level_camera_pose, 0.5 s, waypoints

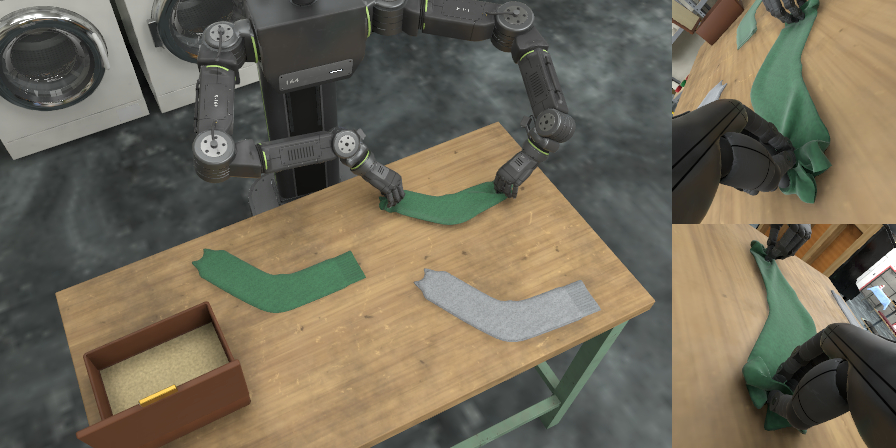R 95 1297 1026, 13 99 -5, 92 -14 -38, 2, tips 13 34 102, 17 48 104, 3 50 104, -10 47 102, -24 49 92. L 376 1294 1040, -3 100 -1, 85 3 53, 0, tips 17 -47 99, 18 -52 107, 4 -33 99, -10 -38 102, -23 -40 92. Base. Camera 1309, -2 81 59, 100 3 0
R524824507513599495592486462002t500500500i500500500m500500500r500500500l500500500 L594824510497600499585503553000t500500500i500500500m500500500r500500500l500500500 B500500500

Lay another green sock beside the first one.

R525824506511599496592489462000t501510497i500492498m500495499r500497500l500497500 L594824510498600499585503553001t502475480i497532484m500501500
